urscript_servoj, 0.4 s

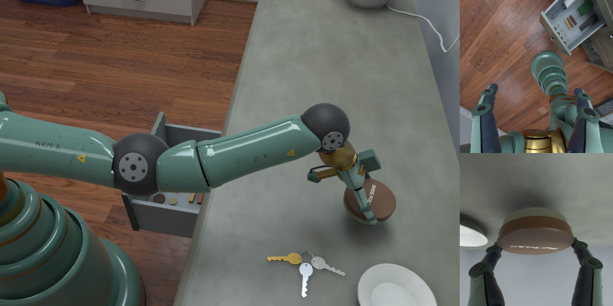R joints 81 47 -35 35 35 -70 -70, 543 -535 481, 43 -40 -81, 67 74 -1, 74, tips 0 -43 97, 0 41 97. L joints 135 57 -84 120 -51 111 -19, 277 172 651, 0 0 -100, 0 -100 0, 83, tips 0 50 96, 0 -49 97. Torso joints 304. Camera 153 -690 978, 39 54 -75, 82 -57 2
servoj([1.4143, 0.8168, -0.6096, 0.6182, 0.6064, -1.2255, -1.2162]) # right
rq_move(29) # right
set_thumb([0.000, -0.043, 0.097]) # right
set_index([0.000, 0.041, 0.097]) # right
servoj([2.3629, 0.9988, -1.4709, 2.0874, -0.8867, 1.9351, -0.3320]) # left
rq_move(0) # left
set_thumb([0.000, 0.050, 0.096]) # left
set_index([0.000, -0.049, 0.097]) # left
set_torso([0.304])

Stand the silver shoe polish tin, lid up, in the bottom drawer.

servoj([1.2148, 0.9074, -0.5817, 1.0770, 0.6068, -1.4383, -0.9141]) # right
rq_move(75) # right
set_thumb([0.000, -0.017, 0.097]) # right
set_index([0.000, 0.003, 0.093]) # right
